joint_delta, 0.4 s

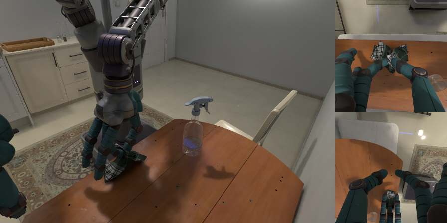R joints 26 52 -30 54 9 64 130, 679 -762 942, -1 0 -100, -100 -9 1, 24, tips 0 -27 232, 37 164 207, 0 25 234, -37 164 207. L joints -31 86 29 48 -48 66 -26, 661 -440 872, 1 -6 -100, -2 100 -6, 0, tips 0 14 232, 37 -126 232, 0 -14 235, -37 -125 232. Torso joints 119. Camera 1115 -720 1354, -56 64 -53, 74 67 2

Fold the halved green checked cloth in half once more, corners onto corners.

R500500500501500499500501t500499500i500500500m500500500r500500500 L550434537597521412500500t500486494i500502501m500522490r500501500
